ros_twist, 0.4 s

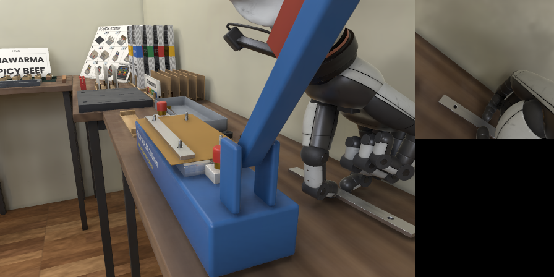R 723 -228 0, 0 0 -100, 100 3 0, 3, tips 25 48 155, 26 81 157, 9 64 90, -15 60 80, -31 60 72. Base. Camera 411 -507 205, 37 88 -31, 92 -39 0

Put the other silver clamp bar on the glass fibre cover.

twist: {linear: {x: 0.001, y: 0.000, z: 0.036}, angular: {x: 0.00, y: 0.00, z: 0.00}}
gripper: {position: 0.000}
thumb: {thumb_x: 0.000, thumb_y: 0.000, thumb_z: 0.000}
index: {index_x: 0.000, index_y: 0.000, index_z: 0.000}
middle: {middle_x: 0.000, middle_y: 0.000, middle_z: 0.000}
ring: {ring_x: 0.000, ring_y: 0.000, ring_z: 0.000}
little: {little_x: 0.000, little_y: 0.000, little_z: 0.000}
cmd_vel: {linear: {x: 0.000, y: 0.000}, angular: {z: 0.000}}
